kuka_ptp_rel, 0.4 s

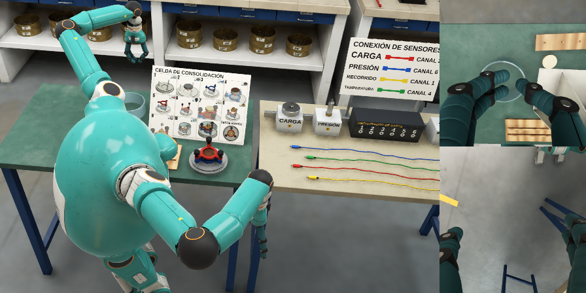R joints 65 111 -54 130 107 -81 -52, 297 -383 162, 0 0 -100, 0 100 0, 126, tips 0 -75 146, 12 74 147, -12 74 147. L joints 76 127 -75 93 -68 89 -46, 246 632 229, -1 1 -100, 85 -53 -2, 8, tips 0 12 145, 12 -12 147, -12 -12 147. Torso joints 484. Base. Camera -185 -1083 1260, 34 67 -66, 91 -42 4

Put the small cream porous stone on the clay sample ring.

R: PTP_REL {A1 0.03, A2 -0.14, A3 0.03, A4 -0.06, A5 -0.04, A6 -0.10, A7 0.07}
L: PTP_REL {A1 -0.34, A2 -1.37, A3 -0.23, A4 -0.17, A5 0.33, A6 -0.60, A7 0.86}
L: GRIP(15.7)
L: SET_thumb({thumb_x 0.0, thumb_y 11.3, thumb_z 0.0})
L: SET_index({index_x 0.0, index_y -10.6, index_z 0.1})
L: SET_middle({middle_x 0.0, middle_y -10.6, middle_z 0.1})
